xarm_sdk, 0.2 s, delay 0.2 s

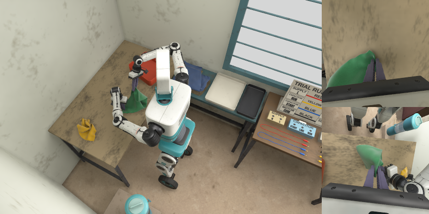R 430 -167 998, 2 42 -90, 17 89 42, 10. L 504 -55 816, -5 -2 -100, 98 20 -5, 5. Base. Camera -322 742 2596, 26 -45 -85, -90 -43 -4
right.set_servo_cartesian([429.8, -167.4, 998.3, 155.0, -3.2, 170.4])
right.set_gripper_position(69)
left.set_servo_cartesian([503.9, -54.5, 816.4, -176.9, 0.4, 101.5])
left.set_gripper_position(36)
base.move(0.0, 0.0, 0.0)

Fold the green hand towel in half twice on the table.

right.set_servo_cartesian([430.1, -167.3, 998.6, 154.8, -3.2, 170.4])
right.set_gripper_position(35)
left.set_servo_cartesian([501.4, -53.7, 813.5, -176.7, -0.1, 101.5])
left.set_gripper_position(43)
base.move(-0.2, 0.0, 0.0)
